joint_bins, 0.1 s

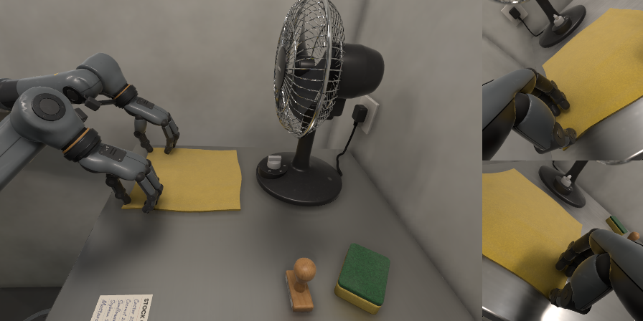R joints -21 13 -29 133 -36 -93 64, 388 -245 19, 5 -4 -100, 70 -71 6, 28, tips 16 25 123, 26 70 125, 6 70 124, -15 70 121. L joints 33 15 -52 99 22 -66 21, 533 -105 19, 4 -4 -100, -70 71 -6, 29, tips 17 -24 123, 26 -70 125, 6 -70 124, -15 -70 121. Torso joints 728. Camera 192 -670 403, 65 53 -55, 66 -75 6

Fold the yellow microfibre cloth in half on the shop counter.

127 128 128 128 128 128 128 78 128 128 128 128 128 128 128 128 128 128 128 128 128 128 128 128 128 128 128 80 128 128 128 128 128 128 128 128 128 128 128 128 128
